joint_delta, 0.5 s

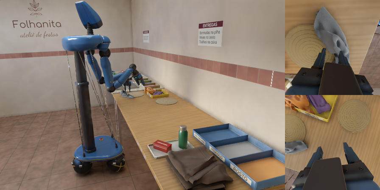R joints 11 0 135 5 -109 -22, 460 -272 212, 44 0 -90, 20 -97 10, 70. L joints -26 10 98 0 -109 -92, 451 35 73, 0 0 -100, -88 48 0, 44. Torso joints 717. Base. Camera -744 -2126 720, 53 80 -28, 83 -56 -4

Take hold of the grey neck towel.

L504503473500527293497 B500500500
